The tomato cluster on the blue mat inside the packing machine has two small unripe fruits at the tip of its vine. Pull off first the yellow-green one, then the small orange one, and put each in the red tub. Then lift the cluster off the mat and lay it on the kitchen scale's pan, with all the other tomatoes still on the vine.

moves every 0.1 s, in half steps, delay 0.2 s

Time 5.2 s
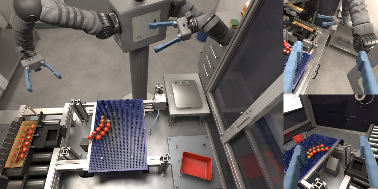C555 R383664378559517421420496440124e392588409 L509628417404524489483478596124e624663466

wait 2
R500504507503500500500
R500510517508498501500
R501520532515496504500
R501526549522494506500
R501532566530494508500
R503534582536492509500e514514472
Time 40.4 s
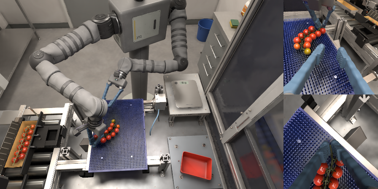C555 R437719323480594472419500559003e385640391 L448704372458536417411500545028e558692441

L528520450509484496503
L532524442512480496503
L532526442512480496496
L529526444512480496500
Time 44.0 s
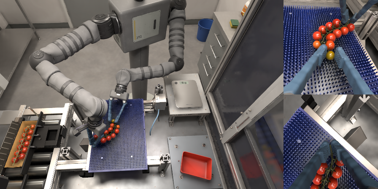C555 R437719323480594472419500559003e385640391 L459717354477549416403500526018e551691440

L504496509
L504496509
L506496508
L506496508
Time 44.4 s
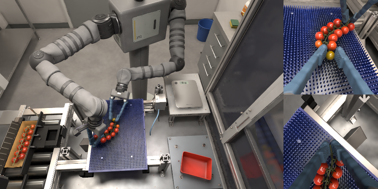C555 R437719323480594472419500559003e385640391 L460716356477549416403500526018e553692441

L506494508
L507494510
L508494511
L511492515
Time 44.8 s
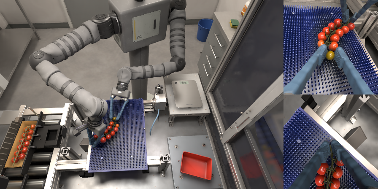C555 R437719323480594472419500559003e385640391 L461716357477549416403500526018e554692441

hold
hold
hold
L500500500
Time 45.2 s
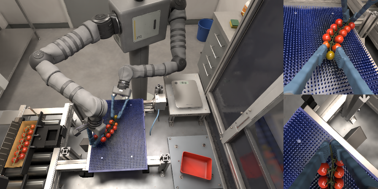C555 R437719323480594472419500559003e385640391 L462714359477549416403500526018e555693442

hold
hold
L509486496
L522470489
L540450481
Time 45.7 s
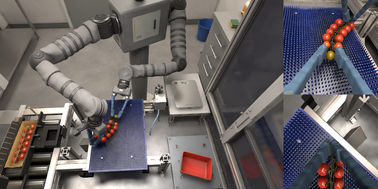C555 R437719323480594472419500559003e385640391 L462714359477549416403500526018e556693442

L559442472500498500500
L581450461500494500500
L602466450500490500500
L620482440500488500500
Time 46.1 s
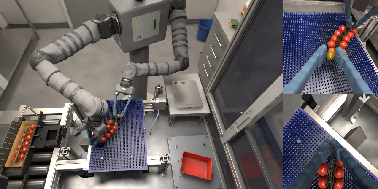C555 R437719323480594472419500559003e385640391 L469706356477549416403499526018e562689440

L632492434500486500500
L638498432500484500500
L641500432500484500500
L639504433502484499500e561484513
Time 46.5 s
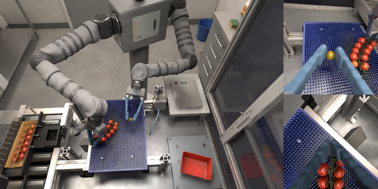C555 R437719323480594472419500559003e385640391 L490703346483549414402500519018e575685440

L638508435502484499500
L635518437504484499500
L634528440507484500500
L632540444510486500500
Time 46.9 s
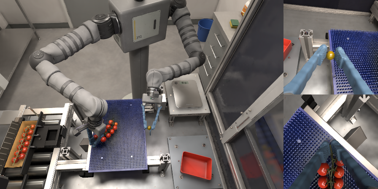C555 R437719323480594472419500559003e385640391 L513704335492550414400500509018e585682443

L629552446513486501500
L628562449513486501500
L625570451514486499500
L625578454517486500500
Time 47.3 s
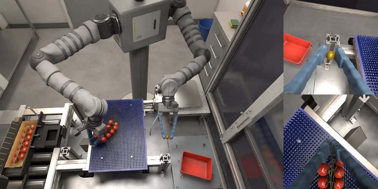C555 R437719323480594472419500559003e385640391 L536711325499555416400499501018e590679444

L618580454517488500500
L595582458514490499500
L569584462510492500500
L538576470
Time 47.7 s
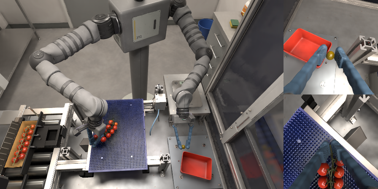C555 R437719323480594472419500559003e385640391 L556724317505563422400499493018e589677442

L516562478
L503536488
hold
hold
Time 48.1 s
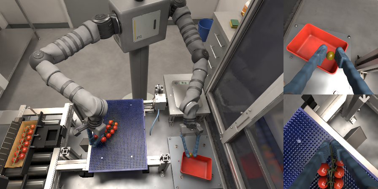C555 R437719323480594472419500559003e385640391 L564737312507565425400499490018e582678440

L500502500
hold
hold
L503516493499502498500
L504530485497502500500
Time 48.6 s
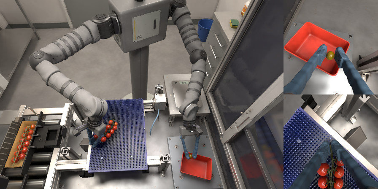C555 R437719323480594472419500559003e385640391 L564738312507565424400499490018e582679439

L506542481496502498500
L506544478494502499500
L508546480494504499500
L508542480494504499514
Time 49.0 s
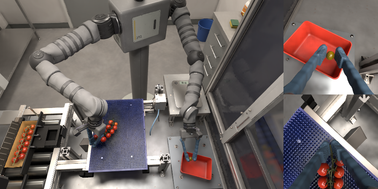C555 R437719323480594472419500559003e385640391 L564744309506564423400500492018e576680438

L507528485497502500512
L504514492
hold
hold
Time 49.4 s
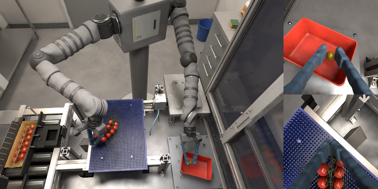C555 R437719323480594472419500559003e385640391 L565749306505562422400500493031e566679435

hold
hold
hold
hold
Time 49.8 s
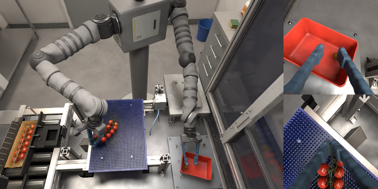C555 R437719323480594472419500559003e385640391 L566749306505562422400500493030e565679435

L499480506
L498458514
L499430526
R500500500 L496412535
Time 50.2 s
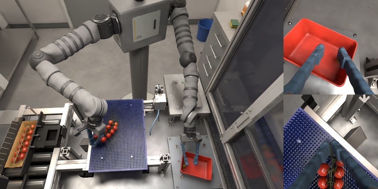C555 R437719323480594472419500559003e385640391 L565747307505562422400500493030e571679436

L483404542498502501500
L466406545498506501500
L435416547497512500500
L405428549497516500500
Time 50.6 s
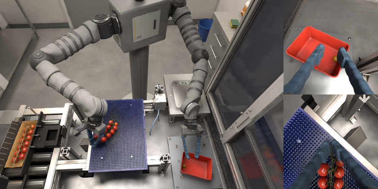C555 R437719323480594472419500559003e385640391 L563732313505562421400500494030e588678442

L383438553497520500500
L370442555497522502500
L364444554497524502500
L362446555497524502500
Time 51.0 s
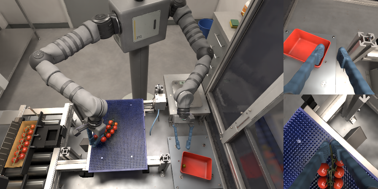C555 R437719323480594473419500559003e385640391 L546720322497560420400500504030e593677444

L362448555496524501500
L362452555496526501500
L362456555496530501500
L365464556497534502504
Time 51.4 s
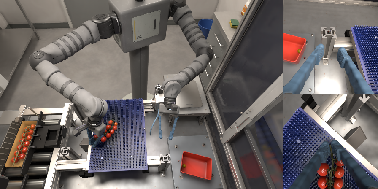C555 R437719323480594473419500559003e385640391 L522711331485558419402500518030e591677443

L367472555498538501500e477494485
L367480555498542501500
L368490556498548501500
L368498556498552501500
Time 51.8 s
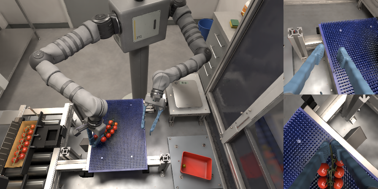C555 R437719323480594472419500559003e385640391 L499706340469556423407500538034e587675440

L371506557498554501500
L374508554500556503500
L392508549500548503500
L418506537500538503503e473478483
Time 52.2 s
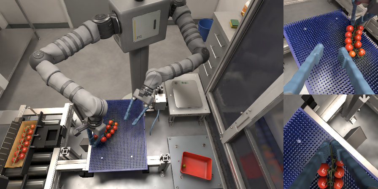C555 R437719323480594472419500559003e385640391 L477706350447555436423500564034e582671437

L449504522500524500500e483488490
Le491494494
L492500503
L500500500501500502496
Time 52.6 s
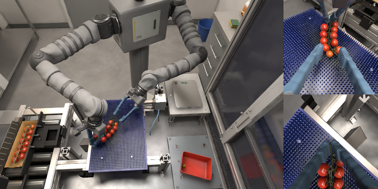C555 R437719323480594472419500559003e385640391 L466707354436555446435500576037e578669434

hold
hold
L500500500500500500506
hold
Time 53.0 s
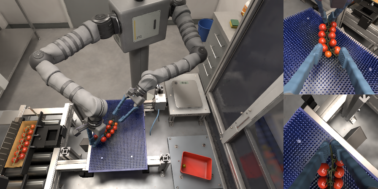C555 R437719323480594472419500559003e385640391 L466707354436555446436500576035e578669434

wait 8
L498504497500502500491
L494512495498502501500
L490518490
L486524488498502501500
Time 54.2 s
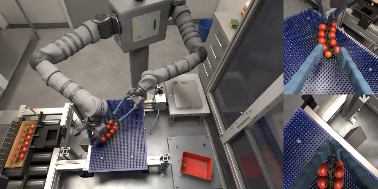C555 R437719323480594472419500559003e385640391 L466707354436555447436500577033e578669434

L487526485498502501500
L488528487498502501500
L492526489
L493526493498500501500
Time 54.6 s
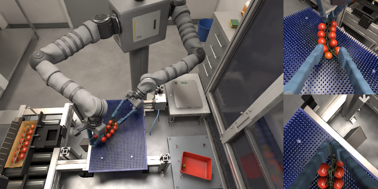C555 R437719323480594472419500559003e385640391 L463711352435554447437500578033e575671434

L494524495
L496524498
L498520497
L499516498
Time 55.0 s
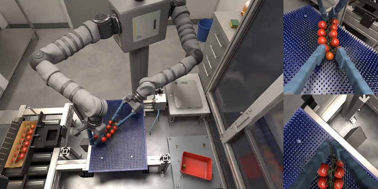C555 R437719323480594472419500559003e385640391 L462715351434553447437500578024e573673434

hold
hold
hold
L497506500502500499487
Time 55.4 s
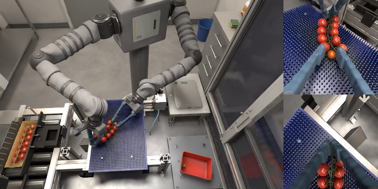C555 R437719323480594472419500559003e385640391 L462717351434553446437500578024e572674435

hold
hold
hold
L499504498500502500500
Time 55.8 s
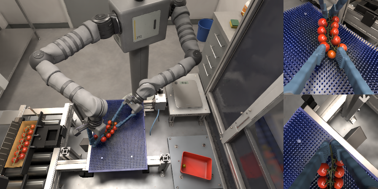C555 R437719323480594472419500559003e385640391 L462717351434553446437500577017e572674434

hold
L499504498500500500496
hold
hold
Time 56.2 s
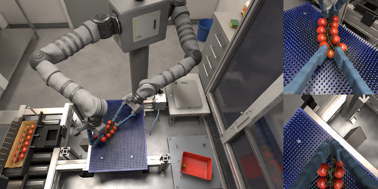C555 R437719323480594472419500559003e385640391 L462717351434553447437500578015e572674434

hold
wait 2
L500502500500500500492
L501500502
L505500504
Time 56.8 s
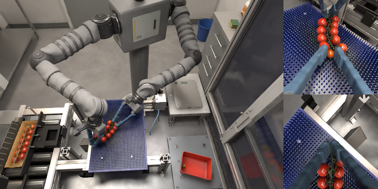C555 R437719323480594472419500559003e385640391 L462717351434553446437500578015e572674434

L506498505
L507496507
L507494507500500500504
L509494509
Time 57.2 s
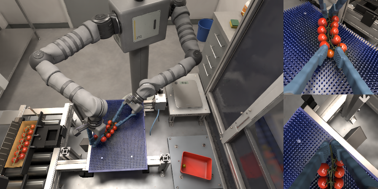C555 R437719323480594473419500559003e385640391 L463717351434553446437500578014e573674435

L509494509500500500506
L507496507
L509496506
L509496506
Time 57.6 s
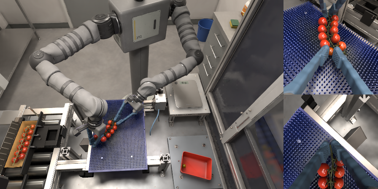C555 R437719323480594472419500559003e385640391 L464716353434553446437500578008e575674435

L507494507
L509494509
L509494509
L513494511
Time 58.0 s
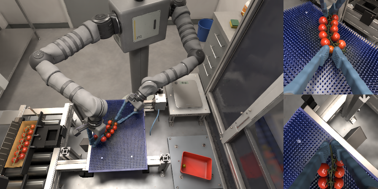C555 R437719323480594472419500559003e385640391 L465715354434553446437500578008e577674436

L514494512
hold
hold
L501498502
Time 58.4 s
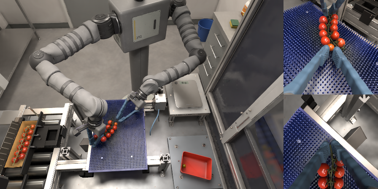C555 R437719323480594472419500559003e385640391 L468714355434553446437500578008e580674437

hold
hold
hold
R503500498500498500500 L501496504502492499526
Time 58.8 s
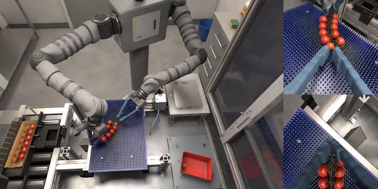C555 R437719323480594472419500559003e385640391 L468714356434553446437500578008e580674437

R508500497500494500500 L501492509502484499500
R516500495500488500500 L502484513503470498500
R524500495500480500500e508492494 L503478515502462499500e475556516
R533500494500474500500 L505472516502454499500e462558515
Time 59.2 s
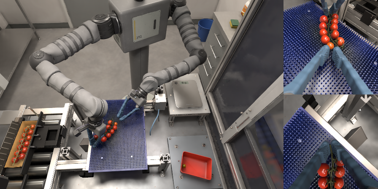C555 R438719323480594472417500556003e386640391 L468713357439554442431500573008e580677438

R540500493500468500500 L506472518502452499500
R547500493500464500500 L503474518498452501500
R550502494500462500500 L502480516495454504500
R552500497500462500500 L497488517492456506500
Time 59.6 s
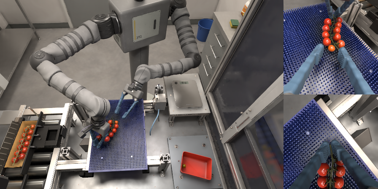C555 R444720322485594469409499541003e388639389 L469709360456555429415499552034e573686440

R550500501500464500500 L495494516487460509500
R546500502499468498500 L491502514482462513500
R538500502500472497500 L486508515477464516500
R528500502500480497500 L487512512479470515500
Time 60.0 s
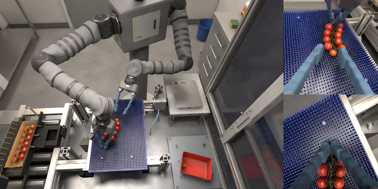C555 R453720321492594467402499521003e390639388 L468707363472548417405497531034e563695444

R521500502500486500500 L488510511482478513500
L494506505487488507500
R506500501500496500500
hold
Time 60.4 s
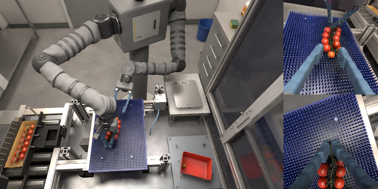C555 R457720322496594466401499511003e391639387 L466709365481537409402492517034e556703449

L500500500500498500500
hold
hold
hold
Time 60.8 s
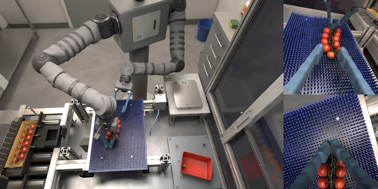C555 R457720322496594466401500510003e390639387 L466709364482536408402492516034e555703449

L496510498500498500497
L494516495500496500500
L492516496500496500500e488494494
L495508496e500478480
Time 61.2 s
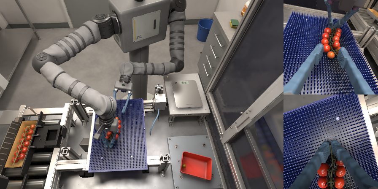C555 R457720322496594466401500510003e390639387 L466710364483536408401492515034e554704450

L498502497500498500493e509466471
L495510494500496500500e498472477
L490524490500490500500e476488490
L489526488500490500500e473490493
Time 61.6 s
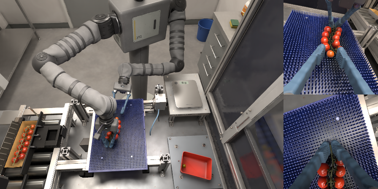C555 R457720322496594466401500510003e390639387 L465712363485536408401492513025e554700446

L493518493e484482485
Le500468476
L500504497500498500503e504466475
L497506492
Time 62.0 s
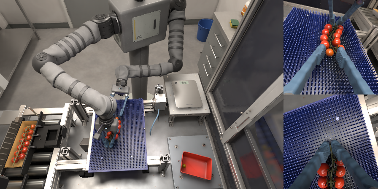C555 R457720322496594466401500510003e390639387 L464715362489536407401492509025e551697444

L496510488
L495512486503498500496
L498508484
L498506484
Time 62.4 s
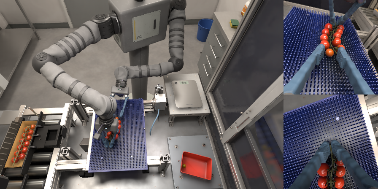C555 R457720322496594466401500510003e390639387 L463716360490536407401492508028e551694442

L499506486500500500500
L497504490e500486490
L500504493e502484489
L501502494
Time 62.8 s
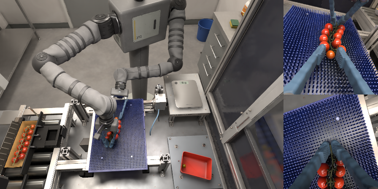C555 R457720322496594466401500510003e390639387 L463717358490536407401492507024e550692441

hold
hold
hold
L500504497500500500486
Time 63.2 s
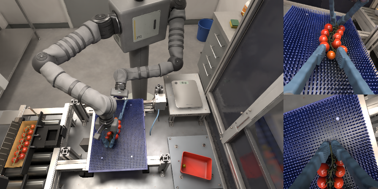C555 R457720322496594466401500510003e390639387 L463717358490536407401492507024e550691440

L501504494
hold
hold
hold
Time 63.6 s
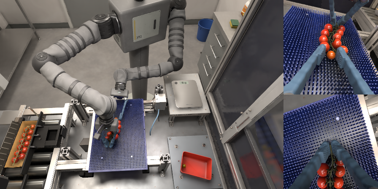C555 R457720322496594466401500510003e390639387 L463717357491536407401492507022e550691440

L499504498
hold
hold
L499504498500502500500
